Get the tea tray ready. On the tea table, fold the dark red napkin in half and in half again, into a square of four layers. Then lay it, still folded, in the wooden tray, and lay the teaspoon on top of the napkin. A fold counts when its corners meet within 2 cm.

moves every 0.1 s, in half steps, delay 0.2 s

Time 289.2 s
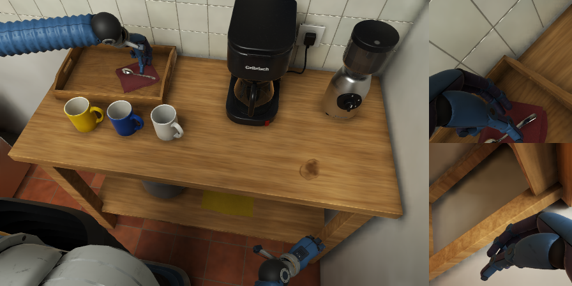C556 R570763316540591514571460558015t515527644i523556642m506556642r489557638e478697187 L430685461505600494472495404032t515482644i523436643m506435642r491469570e304620401

L457430442504506504500
L453434438504506504500
L451436435504508504500
L451436435504508504500e438466479
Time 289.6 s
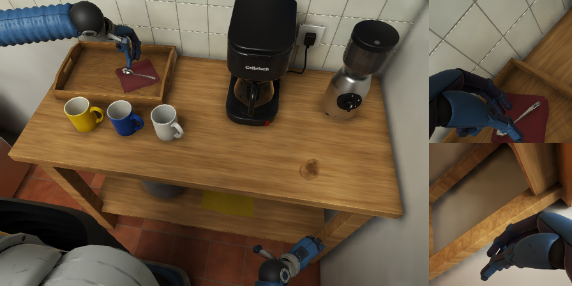C556 R570763316540591514571460558015t515527644i523556642m506556642r489557638e478697187 L423671451503600496468497405032t515482644i523436643m506435642r491469570e295613399

L453438440502506502500e444464479
L459444446502506502500e454468482
L470458460
L480474474500502502500
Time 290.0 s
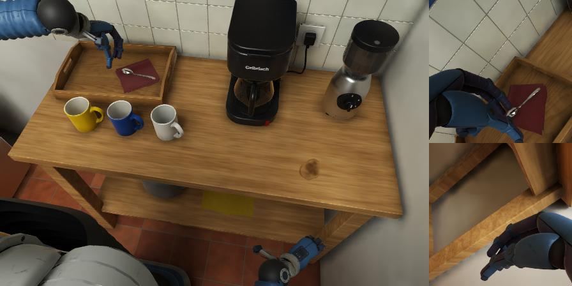C556 R570763316540591514571460558015t515527644i523556642m506556642r489557638e478697187 L413658439502600499464500407032t515482644i523436643m506435642r491469570e282606395

L490486488500502502500
hold
hold
hold
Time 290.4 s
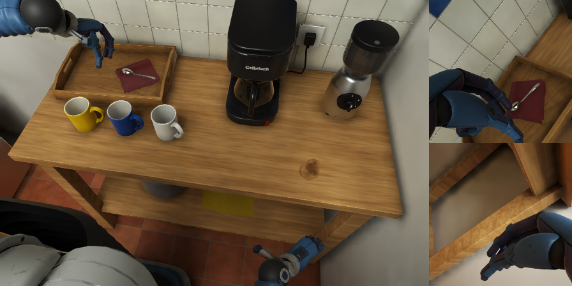C556 R570763316540591514571460558015t515527644i523556642m506556642r489557638e479697187 L409654434500600500462500408032t515482644i523436643m506435642r491469570e277603393

hold
L500496496
L502496496
hold
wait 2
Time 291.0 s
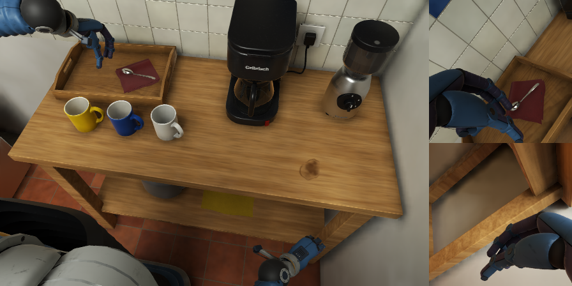C556 R570763316540591514571460558015t515527644i523556642m506556642r489557638e479697187 L409654434500600500462500408032t515482644i523436643m506435642r491469570e277603393

hold
hold
hold
hold
